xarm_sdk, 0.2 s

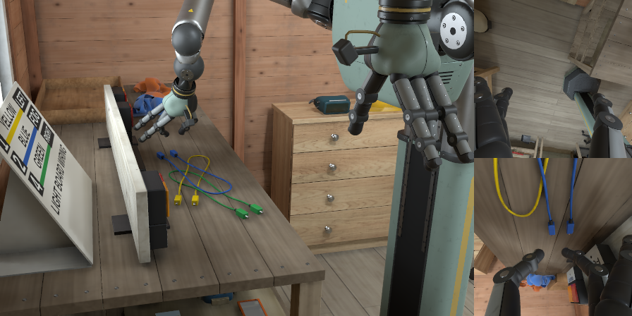R 434 -444 78, 3 -50 -87, 100 7 -1, 27, tips 0 -24 145, 23 103 129, 0 22 146, -23 103 129. L 435 469 325, 0 0 -100, 0 -100 0, 126, tips 0 76 145, 23 -101 130, 0 -74 147, -23 -101 130. Base. Camera 889 1013 541, -38 -86 -34, -92 40 1
right.set_servo_cartesian([434.5, -444.1, 77.6, -179.6, 30.1, 94.2])
right.set_gripper_position(184)
right.move_thumb(0.0, -23.5, 145.1)
right.move_index(23.0, 102.7, 129.0)
right.move_middle(0.0, 21.5, 146.3)
right.move_ring(-23.0, 102.7, 129.0)
left.set_servo_cartesian([435.3, 469.2, 324.9, 179.9, 0.1, 0.0])
left.set_gripper_position(850)
left.move_thumb(0.0, 75.5, 145.0)
left.move_index(23.0, -101.3, 130.4)
left.move_middle(0.0, -74.1, 146.5)
left.move_ring(-23.0, -101.3, 130.4)
base.move(0.0, 0.0, 0.0)

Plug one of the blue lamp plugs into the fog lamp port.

right.set_servo_cartesian([434.9, -449.3, 58.9, -179.7, 30.0, 94.2])
right.set_gripper_position(186)
right.move_thumb(0.0, -23.5, 145.2)
right.move_index(23.0, 102.6, 129.1)
right.move_middle(0.0, 21.4, 146.8)
right.move_ring(-23.0, 102.6, 129.1)
left.set_servo_cartesian([434.9, 469.0, 325.2, 179.9, 0.1, 0.0])
left.move_thumb(0.0, 75.7, 144.9)
left.move_index(23.0, -103.0, 128.7)
left.move_ring(-23.0, -103.0, 128.7)
base.move(-0.1, -0.1, 0.0)
